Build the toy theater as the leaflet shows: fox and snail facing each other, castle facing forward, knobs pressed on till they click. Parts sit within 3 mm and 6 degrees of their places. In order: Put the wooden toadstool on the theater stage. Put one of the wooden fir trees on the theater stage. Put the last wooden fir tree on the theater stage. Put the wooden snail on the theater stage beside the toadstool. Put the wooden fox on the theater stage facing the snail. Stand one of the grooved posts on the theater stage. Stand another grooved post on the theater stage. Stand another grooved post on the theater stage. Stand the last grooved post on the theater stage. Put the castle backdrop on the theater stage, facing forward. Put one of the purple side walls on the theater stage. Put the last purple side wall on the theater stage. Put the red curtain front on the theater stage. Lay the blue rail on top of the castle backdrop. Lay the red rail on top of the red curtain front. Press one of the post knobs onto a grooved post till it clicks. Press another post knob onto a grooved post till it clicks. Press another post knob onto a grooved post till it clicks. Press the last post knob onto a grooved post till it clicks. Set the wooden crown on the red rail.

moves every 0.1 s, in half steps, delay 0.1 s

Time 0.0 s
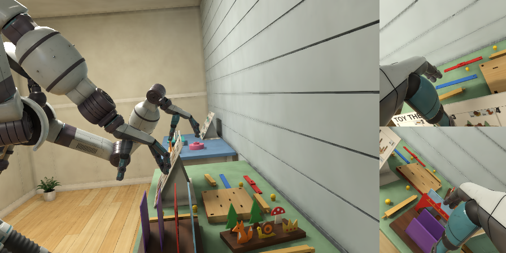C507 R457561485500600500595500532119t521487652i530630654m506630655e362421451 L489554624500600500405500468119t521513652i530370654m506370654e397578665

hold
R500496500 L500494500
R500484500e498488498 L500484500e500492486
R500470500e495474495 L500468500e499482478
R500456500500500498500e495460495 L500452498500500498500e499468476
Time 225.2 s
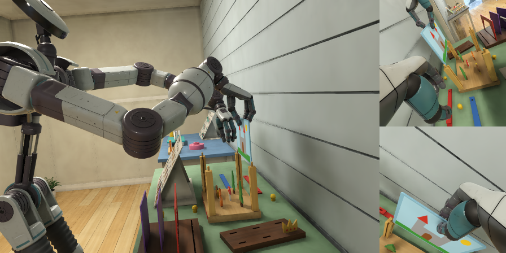C507 R551535559504600502599495509000t522547653i530567654m506566654e463528468 L543564631504599487466514593044t521475653i529410654m506410654e436469688

R498506500
R498504500
R500504500
hold
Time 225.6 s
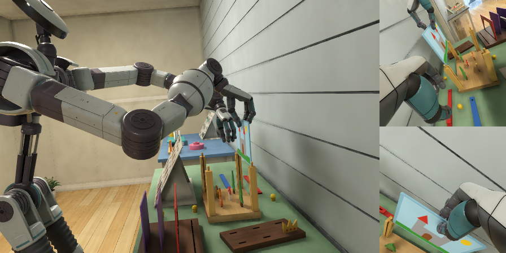C507 R551537559504600502599495509000t522547653i530567654m506566654e462528468 L543564631504599487466514593044t521475653i529410654m506410654e436469688

R500504500
R500504502
R498506502
R500508502
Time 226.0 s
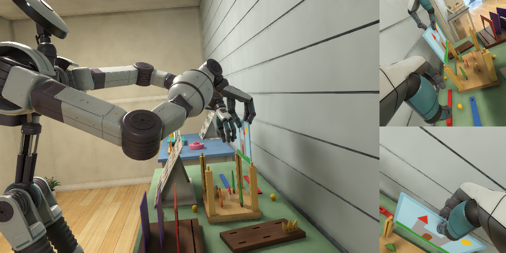C507 R551537559505600502599495509000t522547653i530567654m506566654e462529468 L543564631504599487466514593044t521475653i529410654m506410654e436469688

R500508502
R500510502t502512497m500496499
R500510500
R500512498
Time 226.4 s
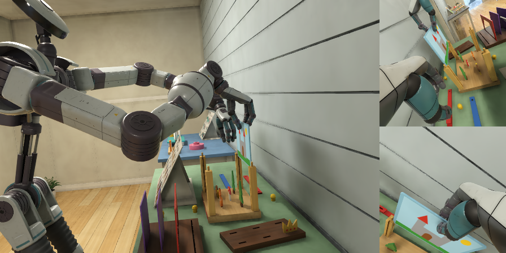C507 R551539559504600502599495509000t522547653i530567654m506566654e462530468 L543564631504599487466514593044t521475653i529410654m506410654e436469688

R500512496
R500510498
hold
hold
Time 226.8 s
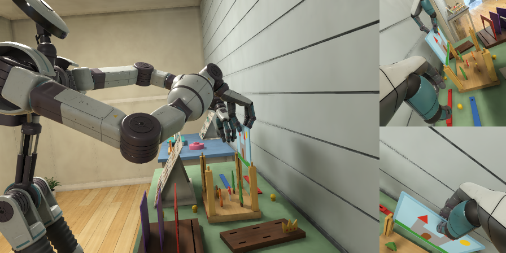C507 R551542559504600502599495509000t522548653i530567654m506567655e461531467 L543564631504599487466514593044t521475653i529410654m506410654e436469688

hold
R498502500
R496506502496500498500
R496510502
R498510504
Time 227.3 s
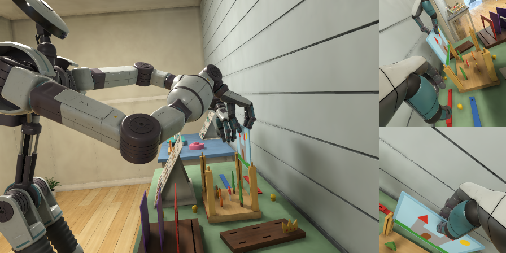C507 R551543559505600500599495510000t522548653i530567654m506567655e461531467 L543564631504599487466514593044t521475653i529410654m506410654e436469688

R500512502
R500512500
R500512498
R502510498
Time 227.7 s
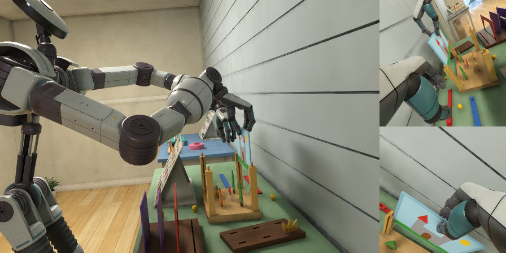C507 R551545559505600500599495510000t522548653i530567654m506567655e460532468 L543564631504599487466514593044t521475653i529410654m506410654e436469688

R502510500
R500510500
R500512500
R500512500
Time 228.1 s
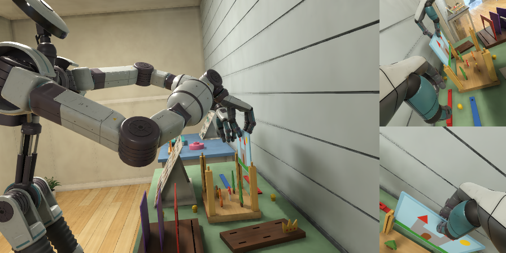C507 R551547559505600500599495510000t522548653i530567654m506567655e460533467 L543564631504599487466514593044t521475653i529410654m506410654e436469688

R500512500e498498496
R498512500
R500512500
R500514500
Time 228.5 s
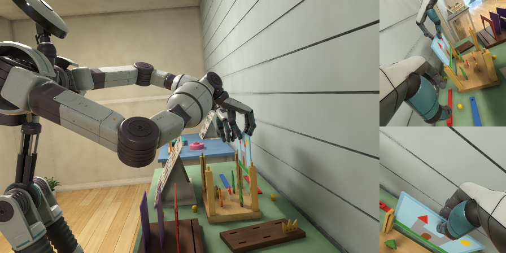C507 R551550559505600500599495510000t522548653i530567654m506567655e459534467 L543563631504599487466514593044t521475653i529410654m506410654e436469688

R502514500
R502512500
R500514500
R500512500
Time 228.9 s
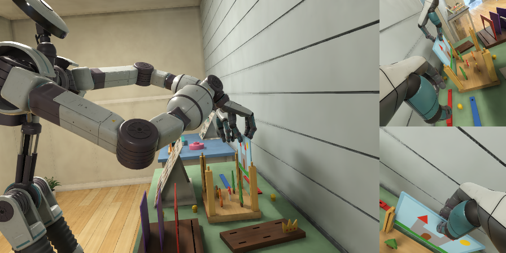C507 R551553559505600500599495510000t522548653i530567654m506567655e458535467 L543564631504599487466514593044t521475653i529410654m506410654e436469688

R500510502
R500510502
R500510502
R500510500
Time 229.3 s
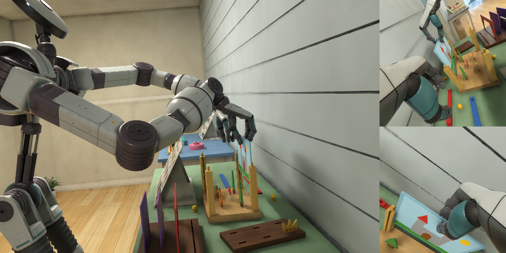C507 R551555559505600500599495510000t522548653i530567654m506567655e458536467 L543564631504599487466514593044t521475653i529410654m506410654e436469688

R500510500
R500512500
R498512500
R498512500t501511496m500495497
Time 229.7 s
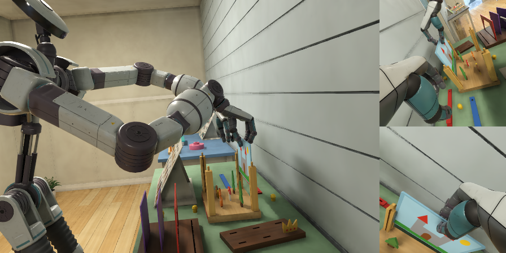C507 R551557559505600500599495510000t522548653i530567654m506567655e457537467 L543564631504599487466514593044t521475653i529410654m506410654e436469688

R498514500
R500512500
R500508500
hold
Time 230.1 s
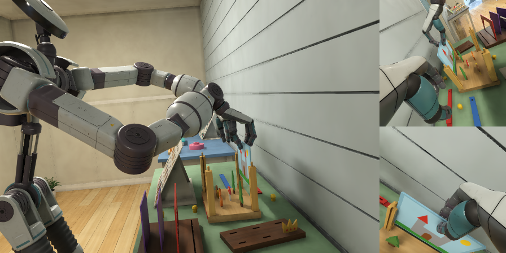C507 R551560559505600500599495510000t522547653i530567654m505566654e456539467 L543564631504599487466514593044t521475653i529410654m506410654e436469688

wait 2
R500502500
R500506500
R498510498
R498512498
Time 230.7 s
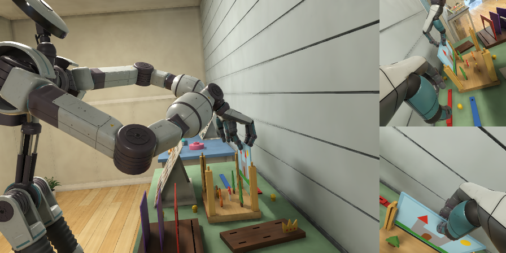C507 R551561559505600500599495510000t522547653i530567654m505566654e456539467 L543564631504599487466514593044t521475653i529410654m506410654e436469688

R498512498
R500512500
R500512500
R500512500
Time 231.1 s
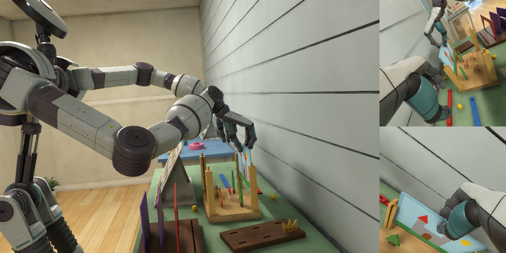C507 R551563559505600500599495510000t522547653i530567654m505566654e455540466 L543564631504599487466514593044t521475653i529410654m506410654e436469688

R500510498
R500510498
R500510498
R500512500
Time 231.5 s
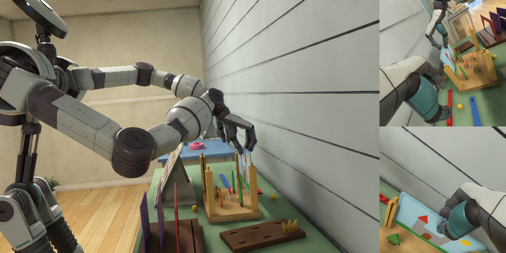C507 R551566559505600500599495510000t522547653i530567654m505566654e454541466 L543564631504599487466514593044t521475653i529410654m506410654e436469688

R500512500
R500512502
R500510500e502498498
R500510500
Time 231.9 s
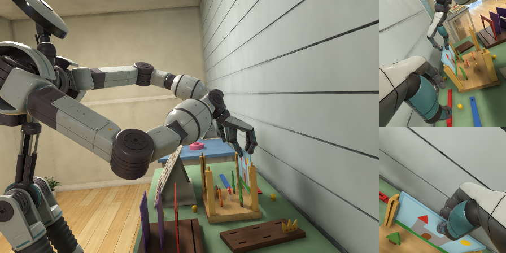C507 R551568559505600500599495510000t522547653i530567654m505566654e454542466 L543564631504599487466514593044t521475653i529410654m506410654e436469688

R500510500
R500512500
R500512500
R500512498
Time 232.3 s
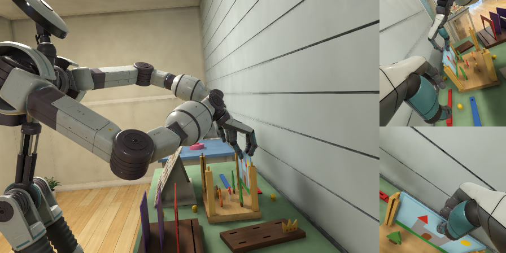C507 R551570559505600500599495510000t522547653i530567654m505566654e454543466 L543564631504599487466514593044t521475653i529410654m506410654e436469688

R500512498
R500512498
R500514500
R500512500
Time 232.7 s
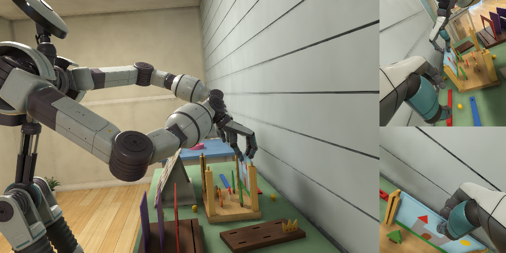C507 R551573559505600500599495510000t522547653i530567654m505566654e453544466 L543564631504599487466514593044t521475653i529410654m506410654e436469688

R500512502t500511496m501495498
R500510500
R498512500
R500510500
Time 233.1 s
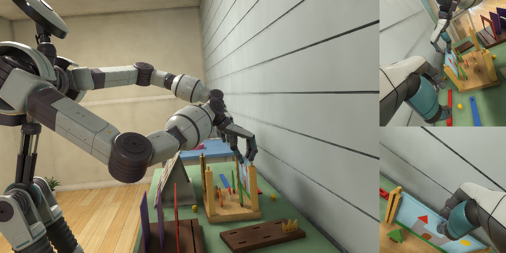C507 R551576559505600500599495510000t522547653i530567654m506566654e452545466 L543564631504599487466514593044t521475653i529410654m506410654e436469688

R500510500
R500510500
R500510500
R500508500
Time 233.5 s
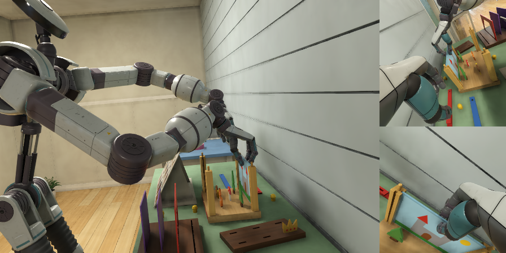C507 R551578559505600500599495510000t522547653i530567654m506566654e451546466 L543564631504599487466514593044t521475653i529410654m506410654e436469688

R500506500
R500508500
R500500500
hold
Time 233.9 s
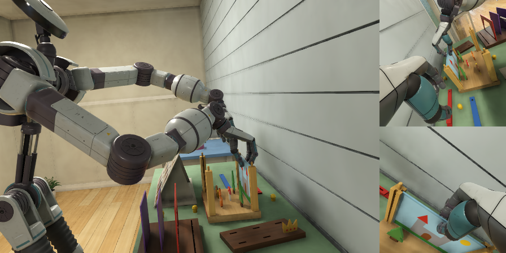C507 R551579559506600500599494510000t522547653i530567654m506566654e451546466 L543564631504599487466514593044t521475653i529410654m506410654e436469688

hold
hold
hold
hold
Rt500510497i500494498m500496498
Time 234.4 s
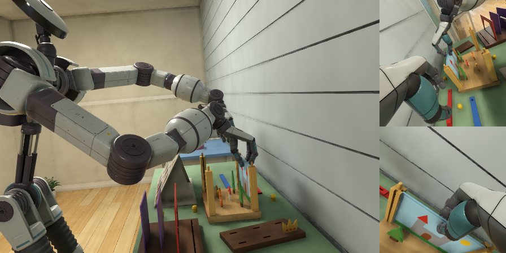C507 R551579559505600500599495510000t522547653i530567654m506566654e451546466 L543564631504599487466514593044t521475653i529410654m506410654e436469688

Rt500505499i500497499m500498499
Rt500499500i500501500m500501500
hold
Ri500501500m500501500
Rt500499500i500501500m500501500
Rt500498500i500502500m500502500
Rt500494500i500506500m500506500
Rt500491500i500509500m500511500
Rt500493500
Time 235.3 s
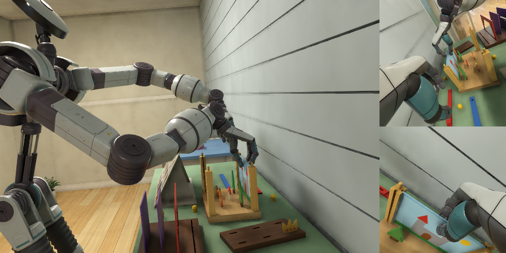C507 R551579559505600500599495510007t522543653i530571654m506570655e451546466 L543564631504599487466514593044t521475653i529410654m506410654e436469688

Rt500497500
hold
Ri500501500
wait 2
R498492500
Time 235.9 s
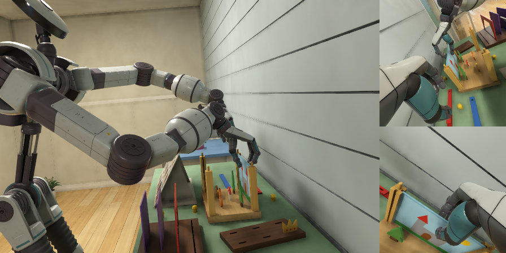C507 R551579559505600500599495510022t522537653i530579654m506579655e451546466 L543564631504599487466514593044t521475653i529410654m506410654e436469688

R498482500
R500466500
R502454500
R500438498498496500500
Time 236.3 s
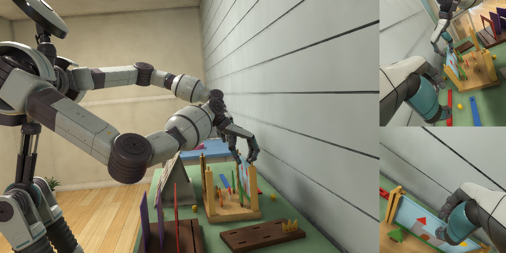C507 R551574559505600500599495510022t522537653i530579654m506579655e452545466 L543564631504599487466514593044t521475653i529410654m506410654e436469688

R494428494498492500500
R480438483500482502500
R469460467500470502500e492480440
R463482455500464502500
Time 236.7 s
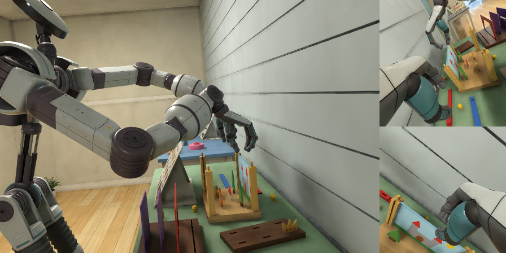C507 R548562557505600500598495518022t522537653i530579654m506579655e454541464 L543564632504599487466514593044t521475653i529410654m506410654e436469688

R461490453500460502500
R461494455500460504500
R461494457500460504500
R461494457500460504500
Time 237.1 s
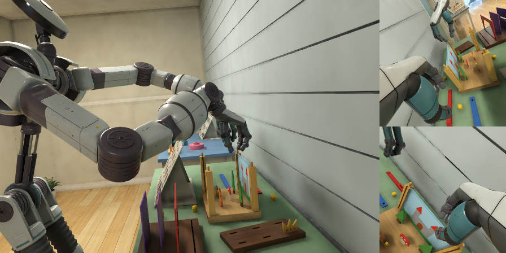C507 R540559548505600500590496544022t522537653i530579654m506579655e449538449 L543564631504599487466514593044t521475653i529410654m506410654e436469688

R461496455500460502500
R461494455500460502500
R459494457500460504500
R461492457498460504500e479474449
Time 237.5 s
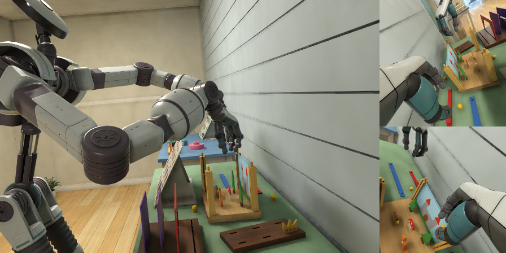C507 R532558540504600500574497567022t522537653i530579654m506579655e444536437 L543564631504599487466514593044t521475653i529410654m506410654e436469688

R463494455498460504500
R463492453500460504500
R461494453500462504500
R459490455500462504500
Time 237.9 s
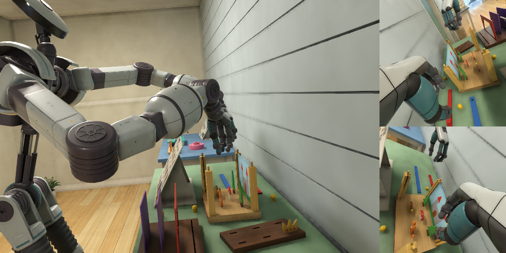C507 R524556531503600500553498585022t522537653i530579654m506579655e439531427 L543564631504599487466514593044t521475653i529410654m506410654e436469688

R459490457500460504500
R461492457498460504500
R461498457498460504500
R461498459498460504500
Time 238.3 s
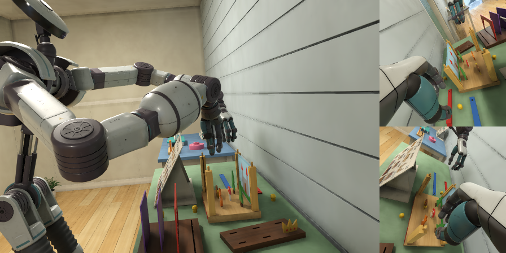C507 R516554522502600500528500596022t522537653i530579654m506579655e435528420 L543564631504599487466514593044t521475653i529410654m506410654e436469688

R459500461500460504500
R459500465500460502500
R457502469500460502500
R457506471498460502500
